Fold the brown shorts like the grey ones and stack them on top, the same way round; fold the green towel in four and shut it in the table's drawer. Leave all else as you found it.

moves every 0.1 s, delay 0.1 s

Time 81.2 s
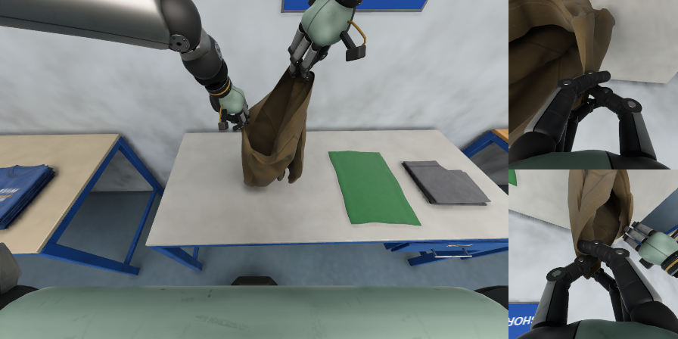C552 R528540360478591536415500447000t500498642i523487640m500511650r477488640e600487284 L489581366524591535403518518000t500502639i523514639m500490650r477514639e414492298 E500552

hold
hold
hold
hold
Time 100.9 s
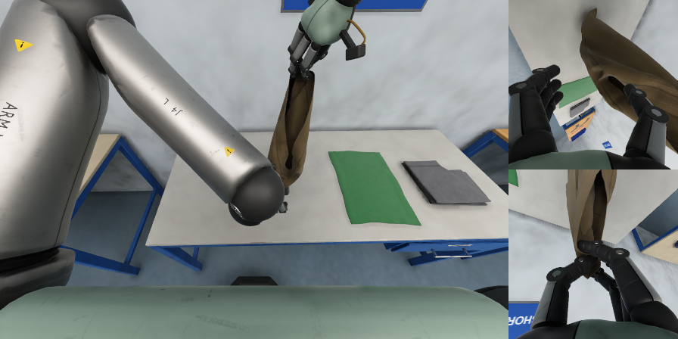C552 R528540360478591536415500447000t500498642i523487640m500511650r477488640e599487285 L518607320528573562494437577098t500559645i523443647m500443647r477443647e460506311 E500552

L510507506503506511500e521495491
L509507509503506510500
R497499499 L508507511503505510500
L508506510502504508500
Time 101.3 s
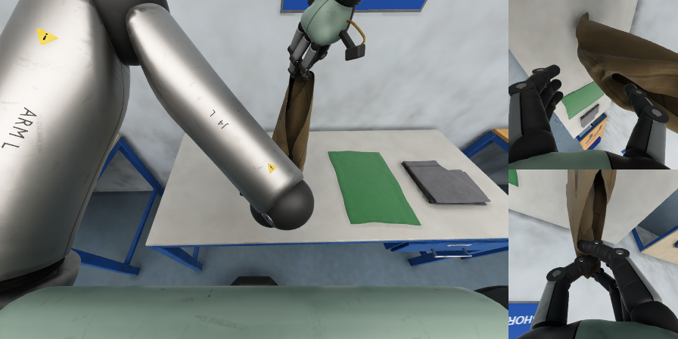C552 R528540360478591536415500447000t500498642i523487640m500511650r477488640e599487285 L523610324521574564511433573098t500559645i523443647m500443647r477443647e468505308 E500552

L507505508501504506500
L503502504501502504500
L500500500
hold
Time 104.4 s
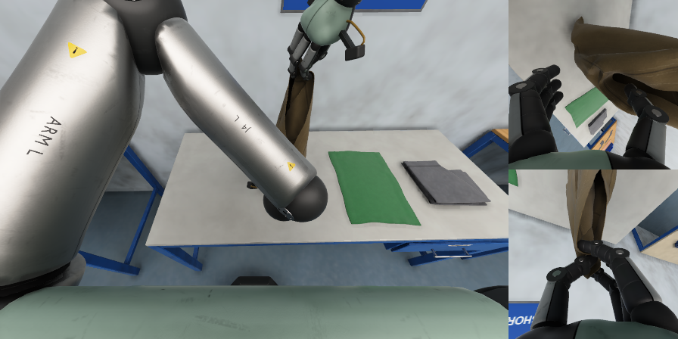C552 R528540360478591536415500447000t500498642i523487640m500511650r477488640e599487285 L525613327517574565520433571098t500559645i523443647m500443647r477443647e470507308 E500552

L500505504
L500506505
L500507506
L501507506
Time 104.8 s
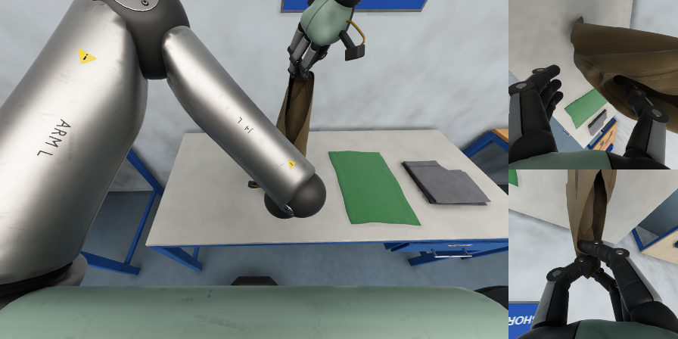C552 R528540360478591536415500447000t500498642i523487640m500511650r477488640e599487285 L525615330517574565520433571098t500559645i523443647m500443647r477443647e470509310 E500552

L501508506
L501509506
L501508507
L501508507
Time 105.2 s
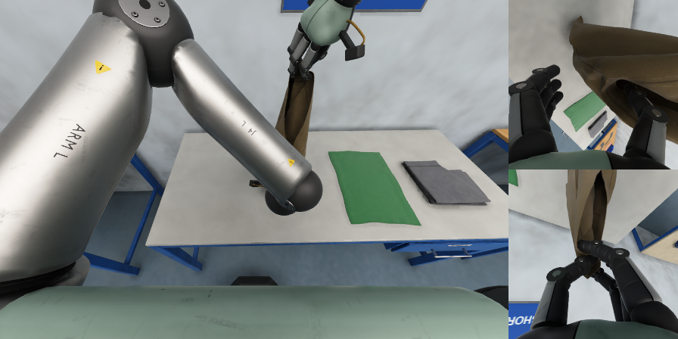C552 R528540360478591536415500447000t500498642i523487640m500511650r477488640e599487285 L527619333517574565520433571098t500559645i523443647m500443647r477443647e470513311 E500552

L501508507
L501508506e494514508
L501507505e492516509
L500506505e492515508
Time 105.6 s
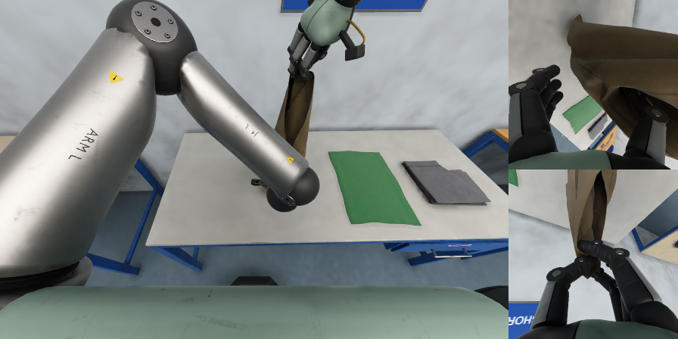C552 R528540360478591536415500447000t500498642i523487640m500511650r477488640e599487285 L527623337517574565520433572098t500559645i523443647m500443647r477443647e469518314 E500552

L500505504
L500504503
hold
hold
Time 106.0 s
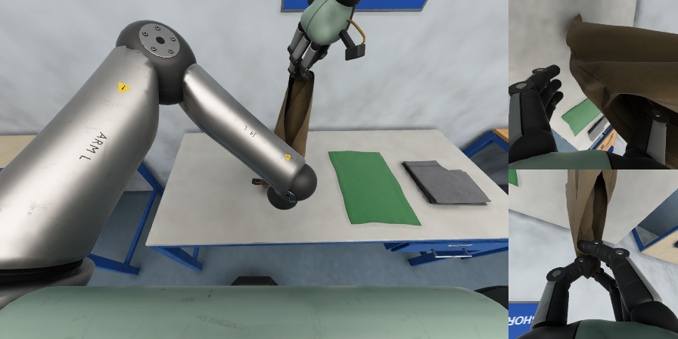C552 R528540360478591536415500447000t500498642i523487640m500511650r477488640e599487284 L528626339517574565520433572098t500559645i523443647m500443647r477443647e468521315 E500552

hold
hold
hold
hold
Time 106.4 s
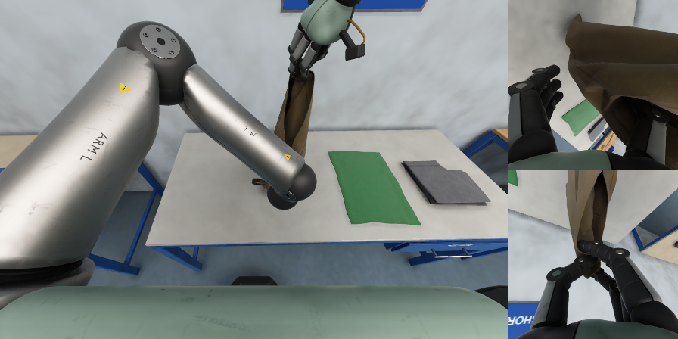C552 R528540360478591536415500447000t500498642i523487640m500511650r477488640e599487285 L528626339517574565520433571098t500559645i523443647m500443647r477443647e468521315 E500552

hold
hold
hold
hold
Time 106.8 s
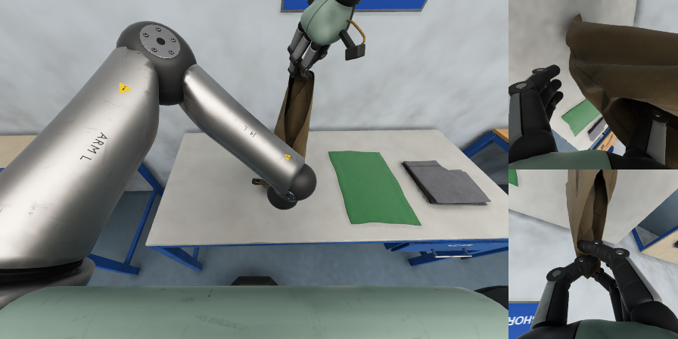C552 R528540360478591536415500447000t500498642i523487640m500511650r477488640e599487285 L528626339517574565520433571098t500559645i523443647m500443647r477443647e468521315 E500552

hold
hold
hold
hold
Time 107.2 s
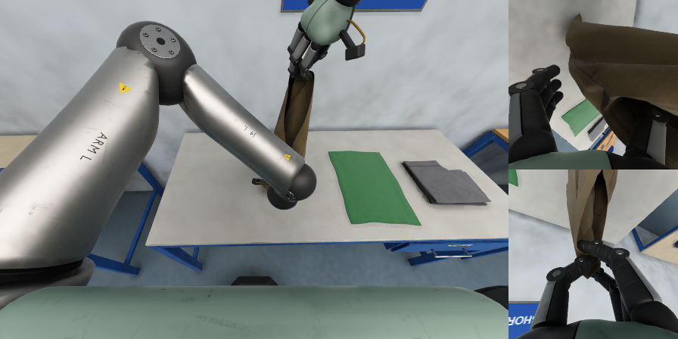C552 R528540360478591536415500447000t500498642i523487640m500511650r477488640e599487285 L528626339517574565520433571098t500559645i523443647m500443647r477443647e468521315 E500552

hold
hold
hold
hold
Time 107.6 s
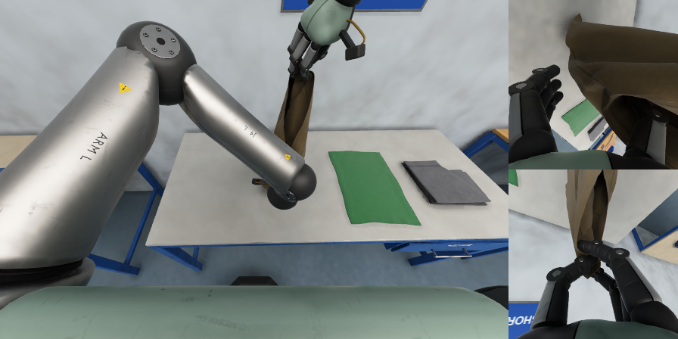C552 R528540360478591536415500447000t500498642i523487640m500511650r477488640e599487285 L528626339517574565520433571098t500559645i523443647m500443647r477443647e468521315 E500552

hold
L497497499498502501500t500498500i500501500m500501500r500501500
L496494499495505502500t500494500i500504500m500504500r500504500
L495493499494506503500t500495500
L495494499494506503500i500504500m500504500r500505500
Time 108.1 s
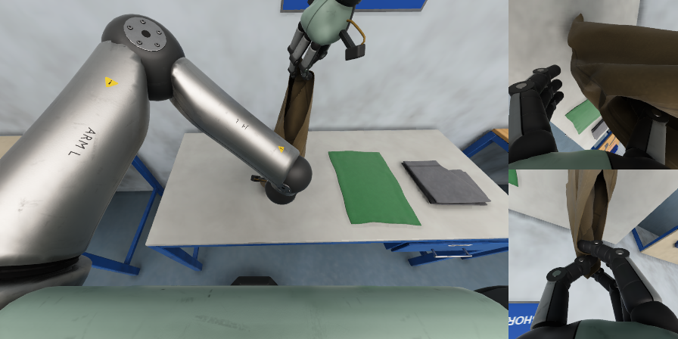C552 R528540360478591536415500447000t500498642i523487640m500511650r477488640e599487285 L527624339518578559526438574092t500555645i523446647m500445647r477446647e462518316 E500552

L495494499494505503500i500504500m500504500r500505500
L495494499494505503500t500499500i500504500m500504500r500505500
L496494499494505502500t500498500i500504500m500504500r500505500
L496494499494506502500t500497500i500504500m500504500r500505500
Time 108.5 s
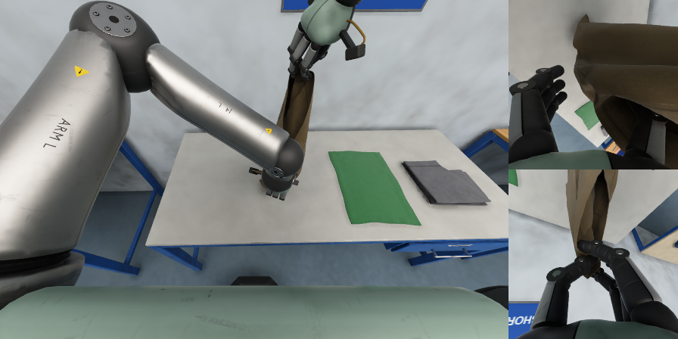C552 R528540360478591536415500447000t500498642i523487640m500511650r477488640e599487285 L525622339519584550534446577087t500554645i523450647m500449647r477451647e455516317 E500552

L496495499494506503500t500496500i500504500m500505500r500505500
L495495499494505503500t500496500i500505500m500505500r500505500
L496496498494505503500t500496500i500505500m500505500r500505500
L496496498494506503500t500496500i500505500m500505500r500505500
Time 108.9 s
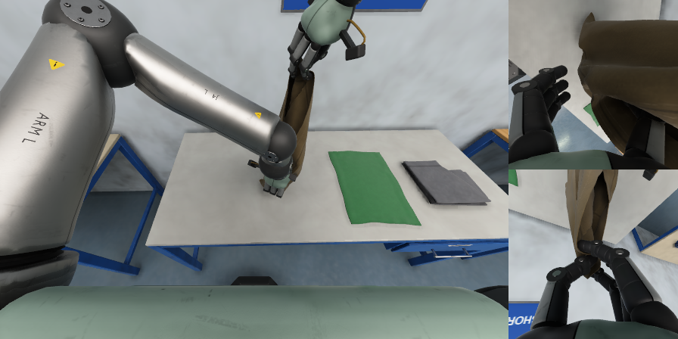C552 R528540360478591536415500447000t500498642i523487640m500511650r477488640e599487285 L524621338519589541543455578078t500550645i523455647m500455647r477457647e450514317 E500552

L496496499494505503500t500496500i500505500m500505500r500505500
L496496499494505502500t500496500i500505500m500505500r500505500
L497497498495505502500t500496500i500505500m500505500r500505500
L497497498495504502500t500496500i500505500m500505500r500505500
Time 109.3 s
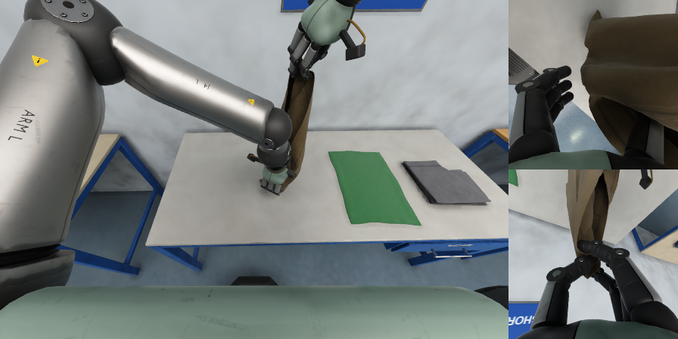C552 R528540360478591536415500447000t500498642i523487640m500511650r477488640e599487285 L523619338518593531551464578068t500546645i523461647m500460647r477462647e446514317 E500552

L497497497496503502500t500496500i500505500m500505500r500505500
L497498497496503502500t500496500i500505500m500505500r500505500
L497498498496504502500t500495500i500505500m500505500r500505500
L497498498496504502500t500495500i500505500m500505500r500505500
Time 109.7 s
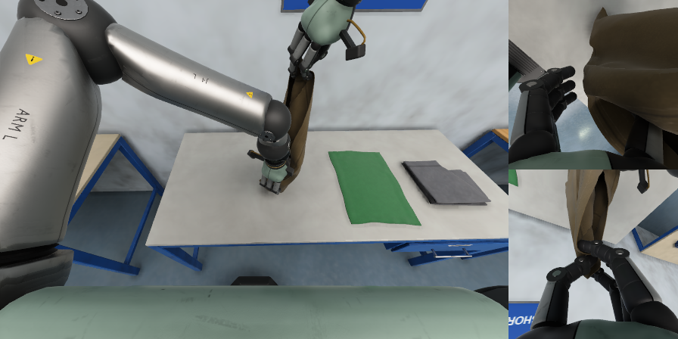C552 R528540360478591536415500447000t500498642i523487640m500511650r477488640e599487285 L522619337517596524557471577059t500542645i523466647m500466647r477468647e445513317 E500552

L497499497497503501500t500495500i500505500m500505500r500505500
L498499497497503501500t500495500i500505500m500505500r500505500
Lt500495500i500506500m500505500r500505500
Lt500495500i500506500m500506500r500505500
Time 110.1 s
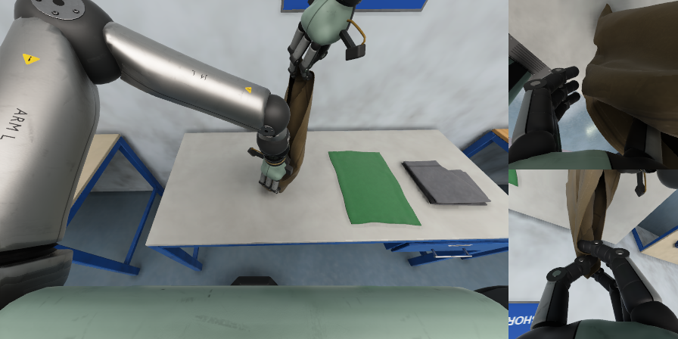C552 R528540360478591536415500447000t500498642i523487640m500511650r477488640e599487284 L521619336516597519560475576048t500537645i523472647m500471647r477473647e445513316 E500552

Lt500495500i500506500m500506500r500505500
Lt500494500i500506500m500506500r500505500
Lt500494500i500506500m500506500r500505500
Lt500494500i500506500m500506500r500505500
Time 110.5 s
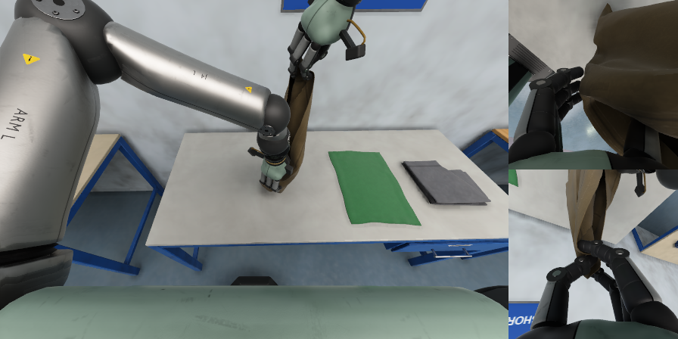C552 R528540360478591536415500447000t500498642i523487640m500511650r477488640e599487285 L521619336516597519560475576036t500531645i523479647m500478647r477479647e445513317 E500552

Lt500494500i500506500m500506500r500505500
Lt500494500i500506500m500506500r500505500
Lt500494500i500506500m500506500r500505500
Lt500494500i500506500m500506500r500505500
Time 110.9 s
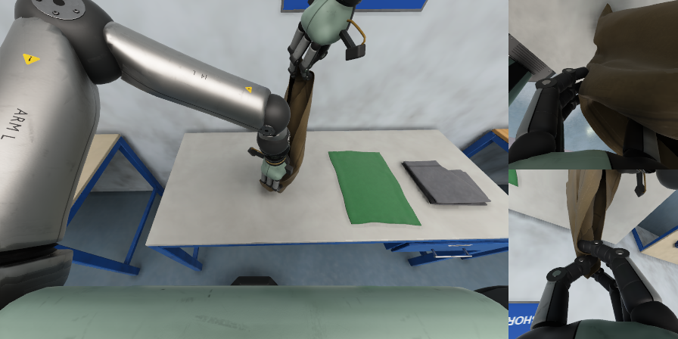C552 R528540360478591536415500447000t500498642i523487640m500511650r477488640e599487284 L521619336516597519560475576024t500526645i523485647m500484647r477484647e445513316 E500552

Lt500494500i500506500m500506500r500505500
Lt500494500i500506500m500506500r500505500
Lt500494500i500506500m500506500r500505500
Lt500494500i500506500m500506500r500506500
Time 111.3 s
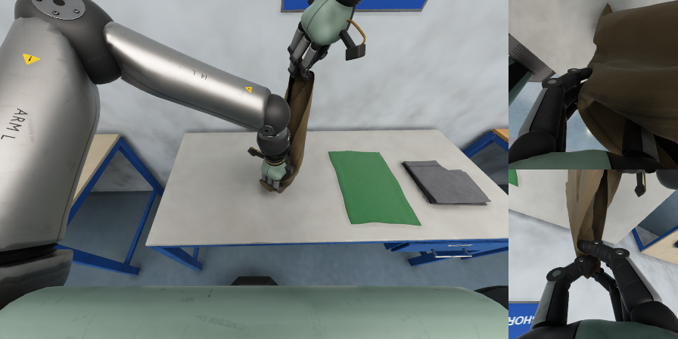C552 R528540360478591536415500447000t500498642i523487640m500511650r477488640e599487285 L521619336516597519560475576011t500520645i523491647m500491647r477489647e445513316 E500552

Lt500494500i500506500m500506500r500506500
Lt500494499i500506499m500506499r500506499
Lt500494499m500505499r500506499
Lt500494500r500505500
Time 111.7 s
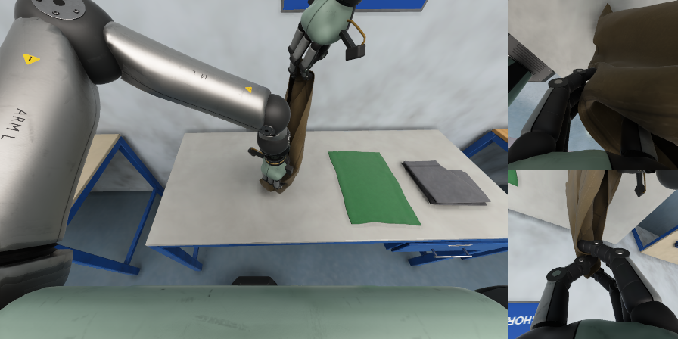C552 R528540360478591536415500447000t500498642i523487640m500511650r477488640e599487284 L521619336516597519560475576000t500514645i523499647m500497647r477497646e445513316 E500552

hold
Lt500494499
Lt500491496i500504498m500507497r500504498
Lt500480489i500510495m500513494r500510495
Lt500471482i500515492m500519490r500514492
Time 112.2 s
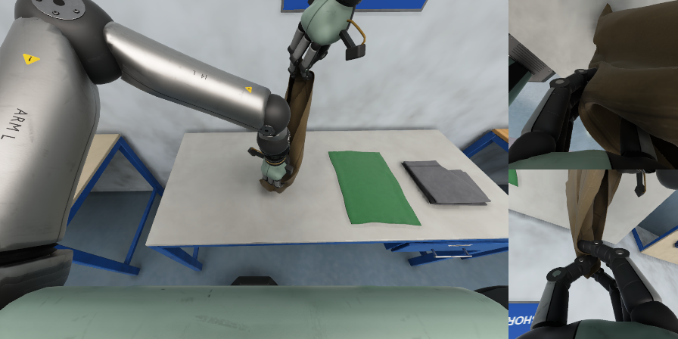C552 R528540360478591536415500447000t500498642i523487640m500511650r477488640e599487284 L521619336516597519560475576000t500511646i523501646m500496648r477501646e445513316 E500552

Lt500471481i500513493m500520490r500513493
Lt500473483i500508496r500508496
Li500503499r500503499
Lt500478486
